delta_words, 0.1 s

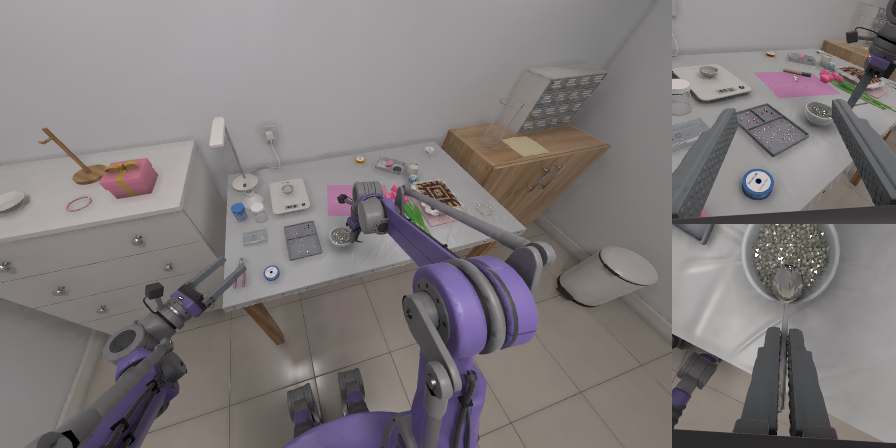R 65 662 482, -9 99 8, 75 1 66, 6. L -282 531 299, 51 12 85, 84 -30 -46, 80. Camera 750, 0 77 64, 100 0 0

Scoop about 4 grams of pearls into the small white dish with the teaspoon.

R left 5 down 15 away 5 tipaway 3 tipleft 2 close 1 L right 0
